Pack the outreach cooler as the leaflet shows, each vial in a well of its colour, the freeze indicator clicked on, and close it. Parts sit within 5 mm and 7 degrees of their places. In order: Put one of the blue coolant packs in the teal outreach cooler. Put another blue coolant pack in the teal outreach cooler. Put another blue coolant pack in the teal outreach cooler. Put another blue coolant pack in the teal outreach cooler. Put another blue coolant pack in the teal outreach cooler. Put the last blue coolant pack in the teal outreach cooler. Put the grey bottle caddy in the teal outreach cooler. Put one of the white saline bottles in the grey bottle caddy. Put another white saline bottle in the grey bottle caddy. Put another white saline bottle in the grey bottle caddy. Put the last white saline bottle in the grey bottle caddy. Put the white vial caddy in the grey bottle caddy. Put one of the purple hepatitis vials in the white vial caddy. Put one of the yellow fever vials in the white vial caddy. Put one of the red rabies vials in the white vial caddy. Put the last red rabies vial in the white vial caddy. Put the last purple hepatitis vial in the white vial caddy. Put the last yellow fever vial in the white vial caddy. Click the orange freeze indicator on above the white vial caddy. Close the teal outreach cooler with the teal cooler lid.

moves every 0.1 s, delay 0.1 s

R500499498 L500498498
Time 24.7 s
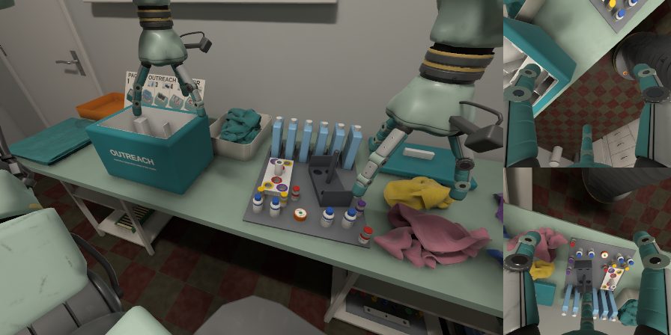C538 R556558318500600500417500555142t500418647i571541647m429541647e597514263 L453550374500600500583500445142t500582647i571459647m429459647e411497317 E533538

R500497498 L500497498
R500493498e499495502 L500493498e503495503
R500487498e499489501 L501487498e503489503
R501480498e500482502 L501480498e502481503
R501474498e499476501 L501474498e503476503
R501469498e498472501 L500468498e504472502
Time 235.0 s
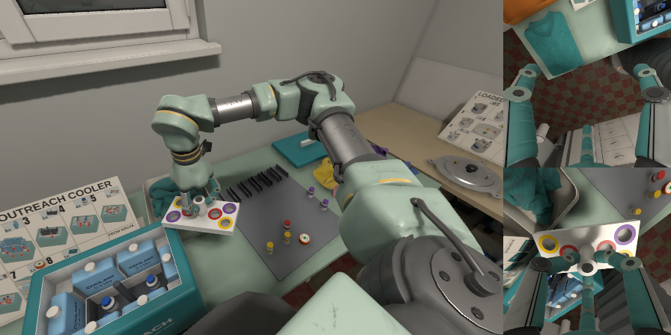C541 R462610339501600500572500431024t500480646i518509646m484511645e529548357 L345549235500600500579500561142t500582647i571459647m429459647e386496177 E462541

R450490455500474501500
R450491455499474501500
R451491455499474500500i478490488m517487490
R451491455500475500500
R451491456500475501500
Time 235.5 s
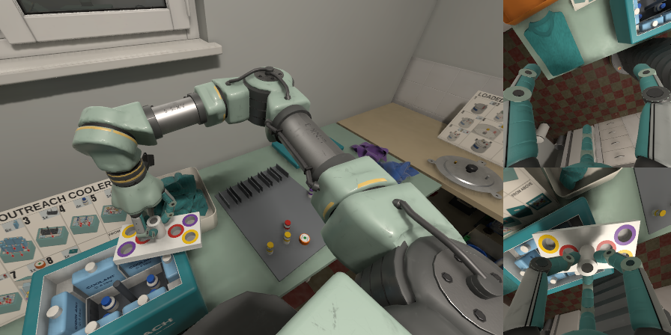C541 R440607321500600500592500461024t500480646i518509646m484510646e504545350 L346549235500600500579500561142t500582647i571459647m429459647e386496177 E462541

R455492459500477501500
R460494463500479501500
R469502471500483501500
R477510478500488501500
R487516487500492500500
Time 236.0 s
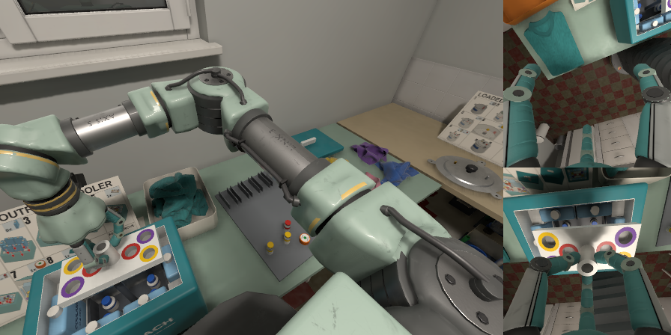C541 R421605305500600500600500493024t500480646i518510646m483510646e483541338 L346549236500600500579500561142t500582647i571459647m429459647e387496178 E462541

R494516493
R499513498
R501508500500500501500
R502504500
R502502499
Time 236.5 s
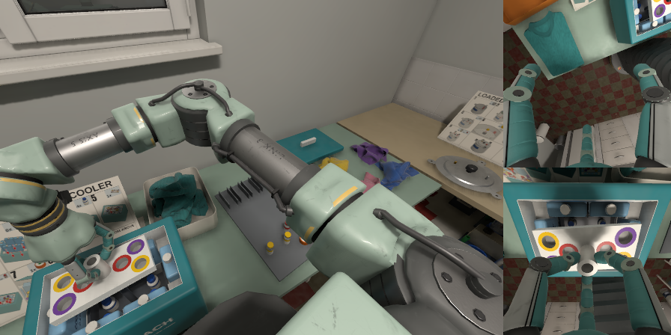C541 R417611301500600500600500500024t500480646i518510646m483510646e479545335 L346549236500600500579500561142t500582647i571459647m429459647e387496178 E462541

R502501499
hold
hold
hold
hold
hold
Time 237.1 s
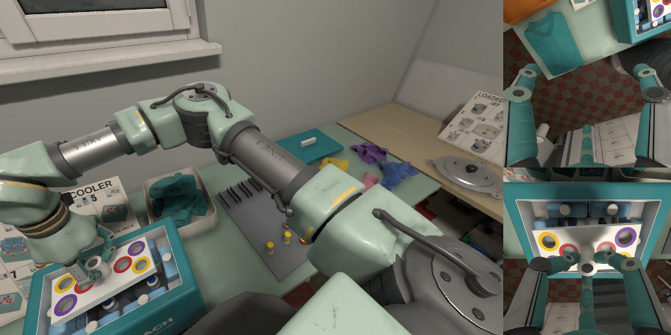C541 R417612301500600500600500500024t500480646i518510646m483510646e479546335 L346549236500600500579500561142t500582647i571459647m429459647e387496178 E462541

R503498500
hold
R503498501
hold
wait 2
R502506501500503500500
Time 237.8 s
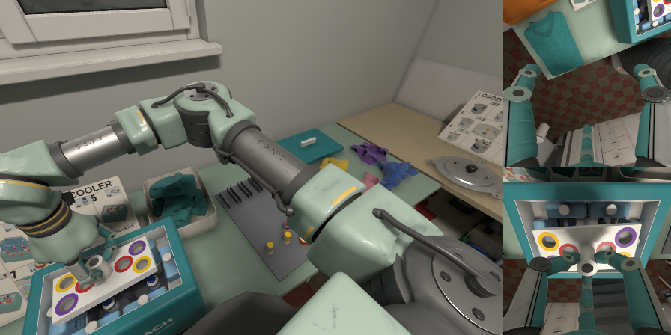C541 R418612302500600500600500500024t500480646i518510646m483510646e479546336 L346549236500600500579500561142t500582647i571459647m429459647e387496178 E462541

R502514503499506500500i480488488m519489489
R502519503499506500500
R502519502
R501516500
R501513500
